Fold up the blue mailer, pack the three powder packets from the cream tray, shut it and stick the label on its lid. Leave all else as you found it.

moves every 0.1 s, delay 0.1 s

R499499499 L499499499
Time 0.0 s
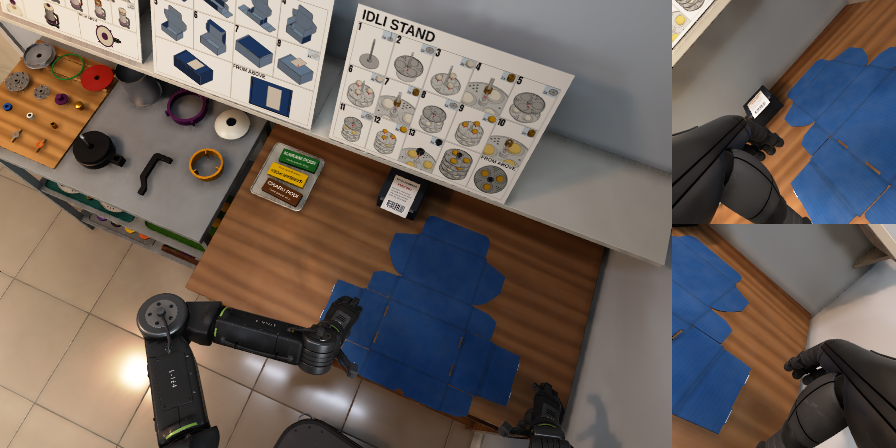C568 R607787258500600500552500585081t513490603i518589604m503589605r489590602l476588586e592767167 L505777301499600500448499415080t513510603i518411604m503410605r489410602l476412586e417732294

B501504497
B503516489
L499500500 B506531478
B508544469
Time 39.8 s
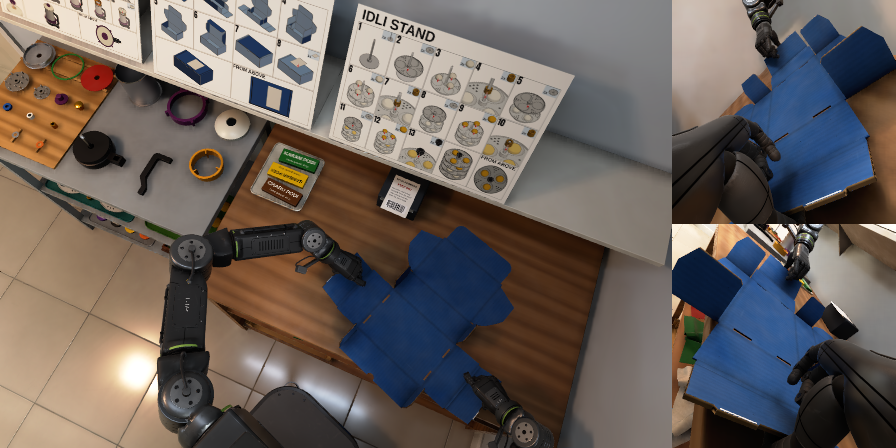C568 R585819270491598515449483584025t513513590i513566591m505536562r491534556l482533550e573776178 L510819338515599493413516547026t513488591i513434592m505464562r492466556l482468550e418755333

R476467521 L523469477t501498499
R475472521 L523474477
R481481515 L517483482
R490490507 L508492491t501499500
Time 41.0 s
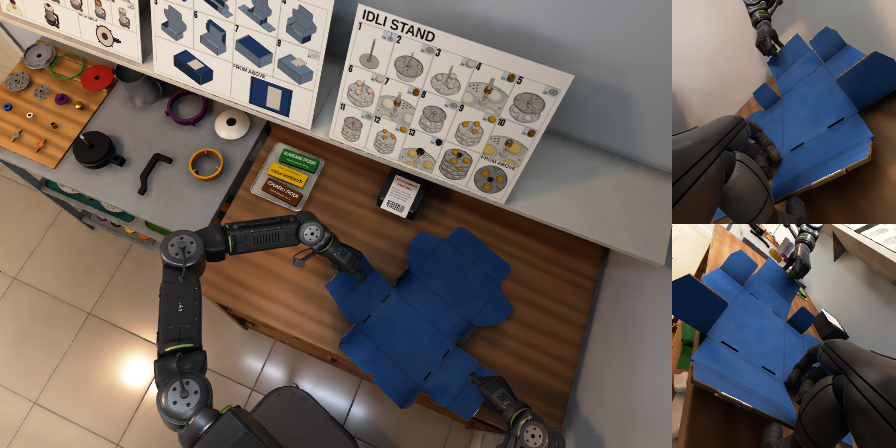C568 R589808265491599515449483584025t513513590i513566591m505536562r491534556l482533550e575771174 L505808343515599493413517547024t514486590i513434592m505464562r492466556l482467550e413750333

R506465494e508482498 L494465505
L498479502
R500493499 L499492500
hold
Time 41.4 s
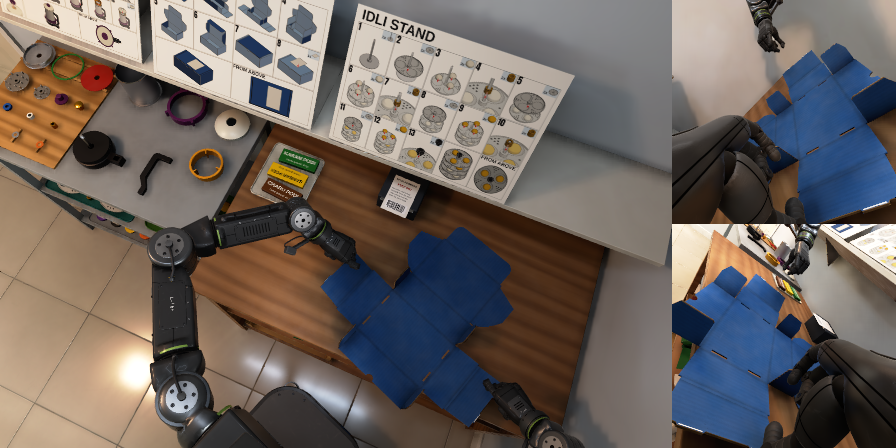C568 R591798263491599514448483584025t513513590i513566591m505536562r491534556l482533550e577766173 L503798345515599493413516547025t513487590i513434592m505464562r492466556l482467550e411747333

hold
R499499499 L499499499
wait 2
R498499499
hold
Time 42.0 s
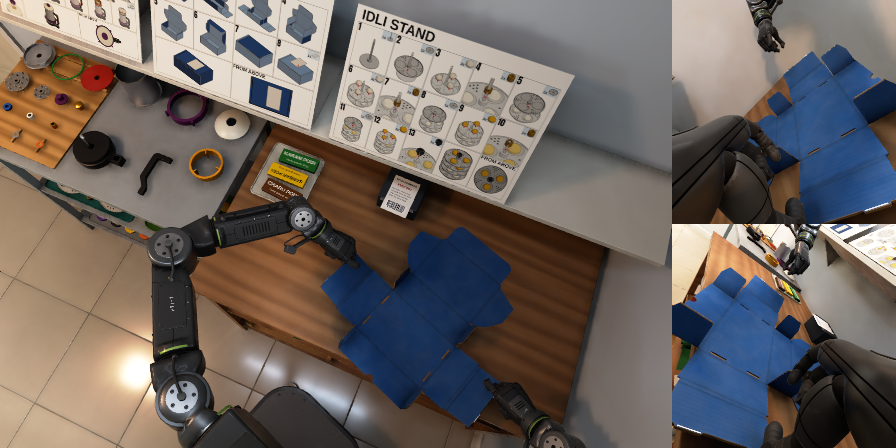C568 R591798263491599514448483584025t513513590i513566591m505536562r491534556l482533550e577766173 L503798345515599493413516547025t513487590i513434592m505464562r492466556l482467550e411747333

hold
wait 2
Lt500501503i500497504m500500504
Lt501507510i501490511m499499518r500503509l500501503
Lt501515513i502482512m498481535r498491534l500499522
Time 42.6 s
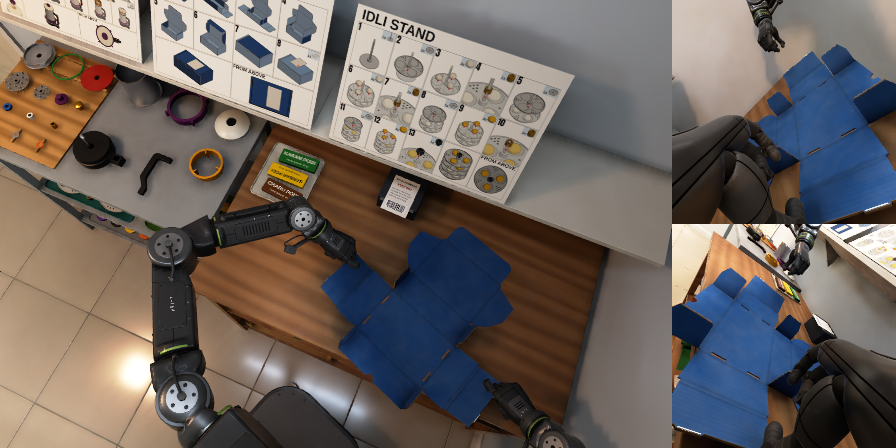C568 R591798263491599514448483584025t513513590i513566591m505536562r491534556l482533550e577766172 L503798345515599493413516547027t513488592i513432594m505464564r492466556l482467550e411747333

Lt501520510i503481508m498453538r495463545l497480539
Lt501517504i504488502m499454525r496444535l493451534
Lt499509500m500464508r499457516l493447515
Lt498504499i502499500m500483500r502477501l496466499
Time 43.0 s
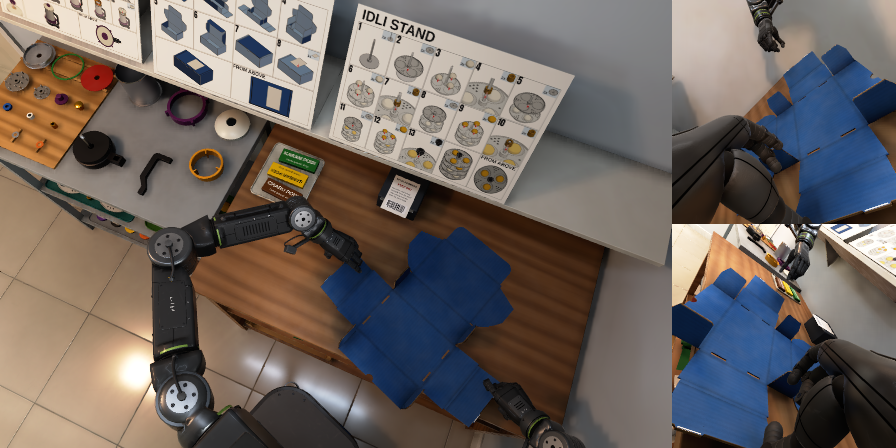C568 R591798263491599514448483584025t513513590i513566591m505536562r491534556l482533550e577766172 L503798345515599493413516547079t515509604i516412604m503421606r488427603l478438592e411747333

Lr502490498l500485494
Lm500497500l501494497
hold
Rt500499503i500503505m500500504r500500501
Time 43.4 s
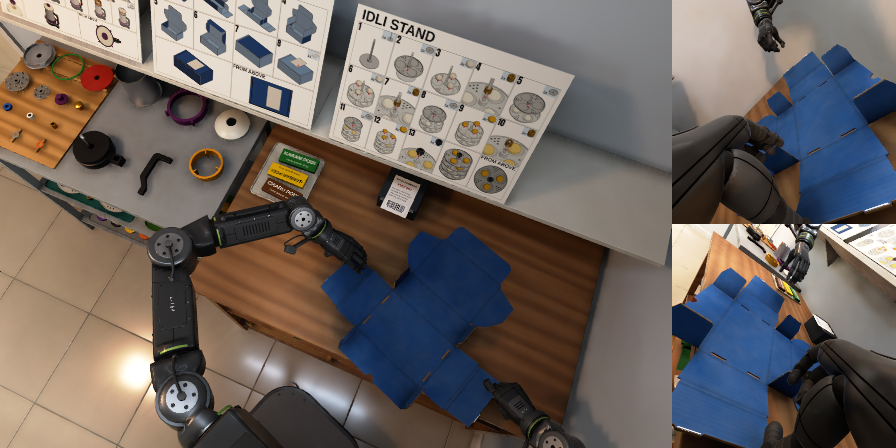C568 R591798263491599514448483584025t513513590i513566591m505536562r491534556l482533550e577766172 L503798345515599493413516547080t513511603i518411604m503410605r490411602l476413586e411747333

Rt501493510i500510511m499504518r500498510l501498504
Rt502484513i502519512m498522536r499510534l501501522
Rt498479509i503520507m498541537r497533545l498520539
Rt499483504i504512503m499549525r498554535l493549534
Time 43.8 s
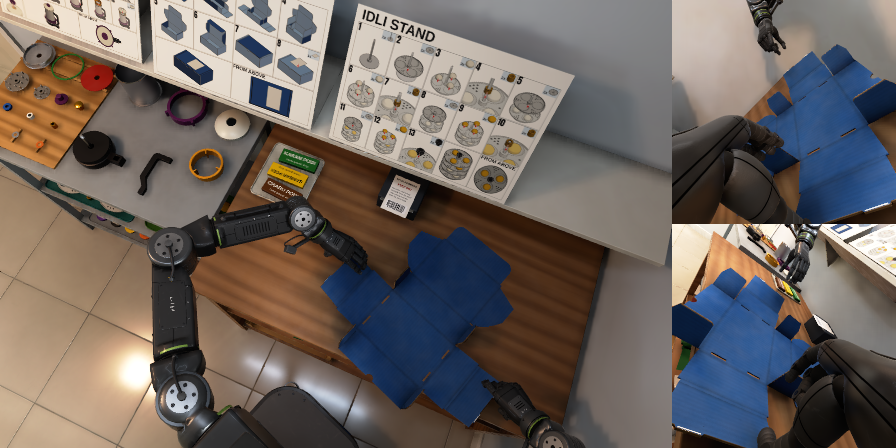C568 R591798263491599514448483584048t515503602i514581603m504545590r491534578l484530563e577766172 L503798345515599493413516547080t513511603i518411604m503410605r490411602l477412586e411747333

Rr499548514l493553515
Rt500497500m500517501l496533499
Rt500499500m500506499r500511498l500515494
R497499501t500505501i501498500m500498499r500498499l500503499 L502500499t500497501i500506501m500503500r500504500l500502501
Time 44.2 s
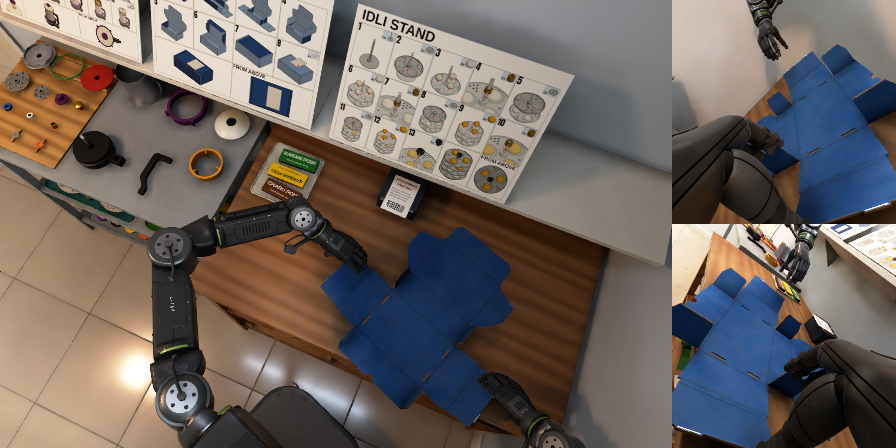C568 R591798263491599514448483584081t513490603i517587605m503588606r489587602l476582589e577766172 L503798345515599493413516547080t513511603i518411604m503410605r490411602l477412586e411747333

R484499514500499500500t500505501i500496500m500496499r500496500 L519500496502503501500t500495501m500505500r500505500l500503502
R469499529500498500500t500506501i500495500m500493500r500495500l500497502 L538500492503506503500t500493501i500507501m500507500r500506500l500505503
R456500543500497500500t500506500i500494499m500494500r500495500 L554500490505509505500t500493501i500505500m500510500r500506500l500507504
R450500549500496500500t500508500i500495498m500492500r500492500l501495502 L560500490506510505500t500492500i500507500m500506500r500508500l500508504e568496504
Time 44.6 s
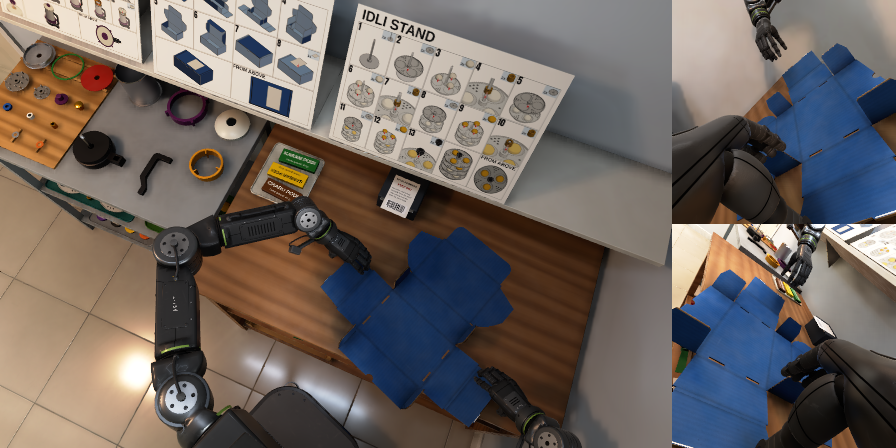C568 R585798268491599514447483583073t513496605i517580607m503583605r489584602l476584588e577768178 L510798344513599494415514551075t513505604i518418605m503416605r490416602l477416588e421747335

R448500549501496500500t500510500m500489500r500489500l501491503 L561500489506510505500t500489500m500509500l500509503
R447498548501496500500t500506500i500494499m500493500r500493500l500491503 L561499488506509505500t500489500i500506500r500508500l500504502
R447499547501496500500t500509500m500491500r500491500l500491502 L561499487506509505500t500489500i500510500m500511500r500511500l500505501
R451499544t500505500i500494500m500495500r500495500l500493501 L558499487507509504500t500497500i500502500m500501500r500507500l500503500
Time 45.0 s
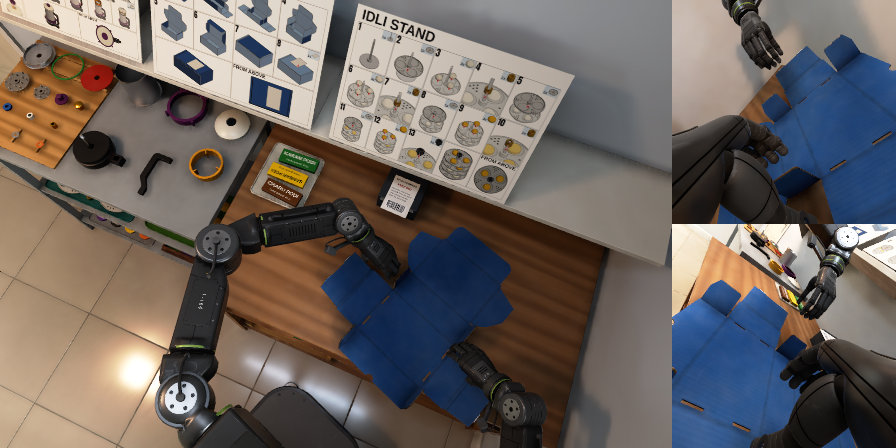C568 R569798285490599513444483581055t513505605i517573605m503573605r489573602l477574591e576772191 L530798341506600499421505561055t513493605i518426605m503426605r490425602l477426592e444746334

R464500532501497500500i500495500m500495500r500495500l500495500 L542500490505507503500t500491500i500506500m500502500r500505500l500504499
R480499517t500504500i500495500m500496500r500496500 Lt500498500i500503500m500503500r500503500l500500499
Rt500503500i500498500m500499500r500497500 L507499497t500497500i500503500m500502500l499502498
Rt500511499i500495500m500498500 Lt501489498i500507499m500506499
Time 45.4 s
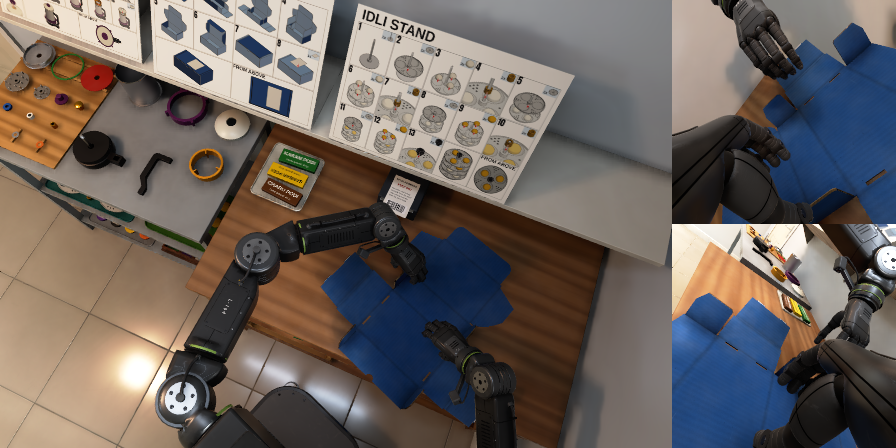C568 R558798295490599513441483579043t513511605i517567605m503567605r489567602l477568592e574774199 L543799339502600503425500566043t513487605i518432605m503430606r490433602l477431592e457746330

Rt499500500i501500500m500500501 Lt499500500i500502500m500503500l500501500
Rt500508499i500495500m500497500 Lt500493499i500505500m500503500
Rt500497500i500501500m500499500 Lt499506500i500498500
Lt500504500
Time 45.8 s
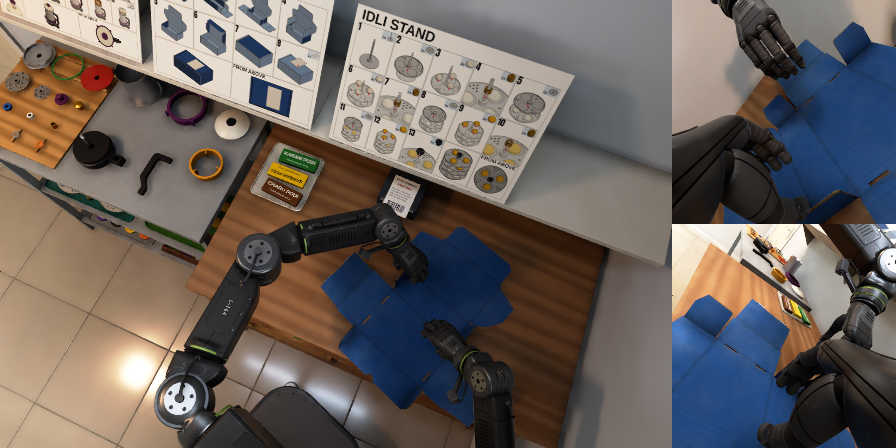C568 R558798295490599514441483579035t513517604i518564605m503565605r489566602l477568592e574774199 L543799339502600503425499566034t513482604i518436605m503434605r490434602l477432592e457746330

R500500500 Li500498500
hold
hold
hold
